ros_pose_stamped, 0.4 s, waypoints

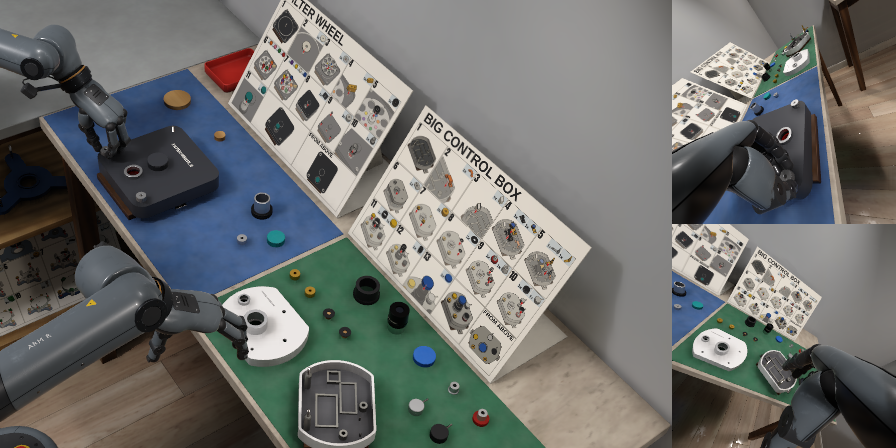R 464 -318 1095, 0 0 -100, 100 0 0, 96, tips 17 -13 122, 29 106 123, 6 107 125, -18 107 121. L 440 329 929, 0 1 -100, -72 69 1, 12, tips 18 -33 123, 25 -61 124, 6 -60 124, -13 -41 58. Base. Camera 291 -1117 2180, 30 64 -71, 93 -35 8
right_pose: {position: {x: 0.4637, y: -0.3181, z: 1.0953}, orientation: {x: 0.707, y: 0.707, z: 0.001, w: 0.000}}
right_gripper: {position: 0.0960}
right_thumb: {thumb_x: 0.0168, thumb_y: -0.0126, thumb_z: 0.1220}
right_index: {index_x: 0.0291, index_y: 0.1060, index_z: 0.1235}
right_middle: {middle_x: 0.0056, middle_y: 0.1069, middle_z: 0.1246}
right_ring: {ring_x: -0.0180, ring_y: 0.1068, ring_z: 0.1211}
left_pose: {position: {x: 0.4397, y: 0.3294, z: 0.9288}, orientation: {x: -0.391, y: 0.920, z: 0.005, w: 0.000}}
left_gripper: {position: 0.0116}
left_thumb: {thumb_x: 0.0181, thumb_y: -0.0327, thumb_z: 0.1229}
left_index: {index_x: 0.0248, index_y: -0.0611, index_z: 0.1242}
left_middle: {middle_x: 0.0056, middle_y: -0.0605, middle_z: 0.1238}
left_ring: {ring_x: -0.0134, ring_y: -0.0414, ring_z: 0.0578}
base: {forward: 0.0000, left: 0.0000, turn_left: 0.000}

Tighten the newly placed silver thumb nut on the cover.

right_pose: {position: {x: 0.4645, y: -0.3171, z: 1.0953}, orientation: {x: 0.707, y: 0.707, z: 0.000, w: 0.000}}
left_pose: {position: {x: 0.4409, y: 0.3312, z: 0.9295}, orientation: {x: -0.051, y: 0.999, z: 0.008, w: 0.000}}
left_gripper: {position: 0.0000}
left_thumb: {thumb_x: 0.0170, thumb_y: -0.0425, thumb_z: 0.1199}
left_index: {index_x: 0.0248, index_y: -0.0551, index_z: 0.1222}
left_middle: {middle_x: 0.0056, middle_y: -0.0564, middle_z: 0.1219}
left_ring: {ring_x: -0.0132, ring_y: -0.0412, ring_z: 0.0579}
